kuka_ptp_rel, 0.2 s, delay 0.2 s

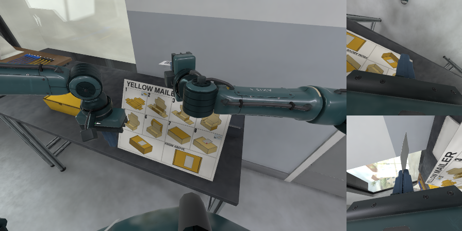R joints 85 20 -89 112 4 -73 -4, 551 48 366, 94 32 -14, -13 -5 -99, 0. L joints 110 55 -116 122 95 -76 63, 381 219 196, 1 0 -100, 1 100 0, 0. Torso joints 442. Base. Head 6 43. Camera 112 8 575, 73 7 -68, 10 -100 0

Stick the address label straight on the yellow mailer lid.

R: PTP_REL {A1 0.01, A2 -0.14, A3 -0.02, A4 -0.13, A5 0.02, A6 -0.02, A7 -0.03}
R: GRIP(0.0)
L: PTP_REL {A1 -0.02, A2 0.12, A3 -0.03, A4 -0.03, A5 -0.02, A6 0.03, A7 -0.14}
L: GRIP(0.4)
SET_base({forward 5.7, left 35.2, turn_left -0.70})
